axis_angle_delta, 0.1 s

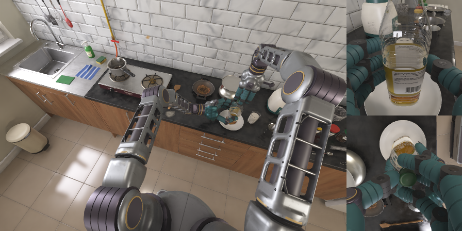R 875 -187 288, 0 -1 -100, -99 15 0, 29, tips 0 -23 230, 37 0 230, 0 34 236, -37 -1 229. L 870 -175 127, 32 -93 -16, -95 -33 -1, 73, tips 0 52 232, 37 -48 234, 0 -49 235, -37 -49 234. Camera 49 23 1136, 53 18 -83, 32 -95 0

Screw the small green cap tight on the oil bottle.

right position: 0.0 0.2 0.0; rotation: 0.01 -0.02 -1.00 23.0; gripper: 1.4; thumb: 0.0 1.8 -0.8; index: 0.0 0.0 0.0; middle: 0.0 -2.3 -0.7; ring: 0.0 0.0 0.0
left position: 0.1 -0.1 -0.1; rotation: 0.21 0.95 0.24 1.2; gripper: 5.8; thumb: 0.0 -2.5 -0.6; index: 0.0 1.3 -0.2; middle: 0.0 1.4 -0.3; ring: 0.0 1.4 -0.3
